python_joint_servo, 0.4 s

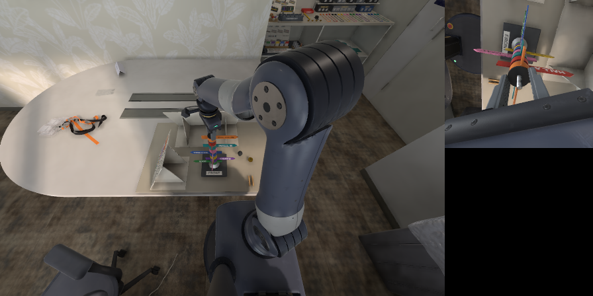R joints -29 24 90 0 66 92, 423 201 313, 0 -1 -100, 89 45 -1, 34. Torso joints 545. Base. Head 0 56. Camera 12 154 818, 56 0 -83, 0 -100 0
arm.servo_j([-0.506, 0.425, 1.575, -0.003, 1.147, 1.609])
arm.gripper.move(0.034)
torso.move(0.545)
base.move(0.000, 0.000, 0.000)
head.move(-0.002, 0.979)

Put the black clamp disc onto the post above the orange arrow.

arm.servo_j([-0.506, 0.427, 1.575, -0.003, 1.147, 1.609])
arm.gripper.move(0.047)
